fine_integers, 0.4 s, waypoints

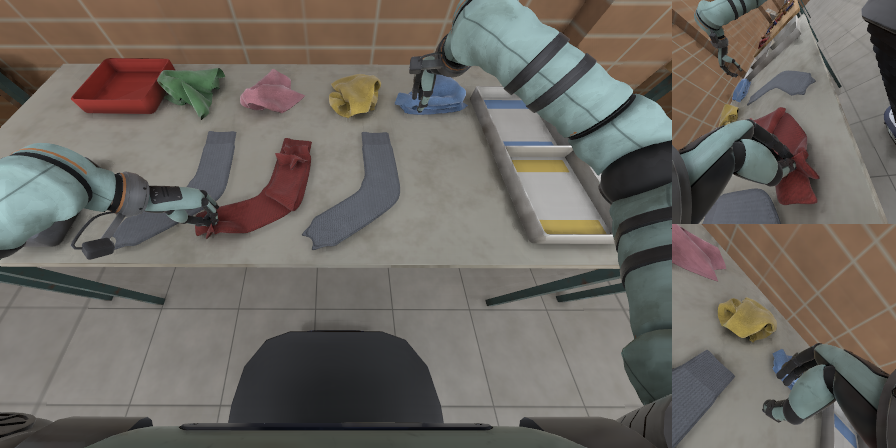R 672 -186 121, 0 0 -100, 100 0 0, 31, tips 13 18 104, 18 61 105, 3 61 105. L 400 254 52, 0 0 -100, -52 86 0, 0, tips 15 -39 102, 16 -48 105, 3 -39 102. Base. Head 0 49. Camera 193 1 447, 46 0 -89, 0 -100 0
67201,-18576,12111,-22154,-22240,21,3059,1287,1783,10403,1759,6086,10504,333,6117,10498,39988,25382,5249,8447,-30248,73,0,1467,-3931,10169,1645,-4798,10526,335,-3937,10215,0,0,0,3,8493

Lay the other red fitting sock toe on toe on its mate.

67252,-18632,12071,-22143,-22230,5,3061,1304,1772,10402,1755,6093,10501,330,6110,10502,43133,21458,10601,10297,-29656,-1,0,1652,-6038,8957,1670,-2737,9523,379,-3621,10047,-10,7,3,-2,8494
